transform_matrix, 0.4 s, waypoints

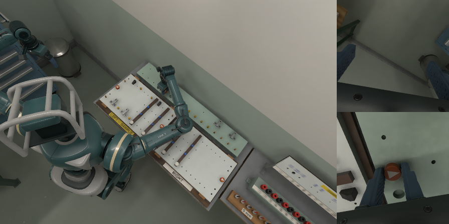R 523 -264 14, 1 0 -100, 93 -37 1, 27. L 339 362 195, 0 0 -100, 0 100 0, 110. Base. Camera -59 -402 1047, 40 6 -91, 34 -94 9
right matrix: 0.367 0.930 0.006 0.523 0.930 -0.367 -0.003 -0.264 -0.001 0.006 -1.000 0.014; gripper: 0.027
left matrix: -1.000 0.000 0.000 0.339 0.000 1.000 0.000 0.362 0.000 0.000 -1.000 0.195; gripper: 0.110
base: 0.000 0.000 0.000

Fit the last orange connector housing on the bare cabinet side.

right matrix: 0.368 0.930 0.005 0.522 0.930 -0.368 -0.003 -0.264 -0.001 0.006 -1.000 0.026; gripper: 0.000
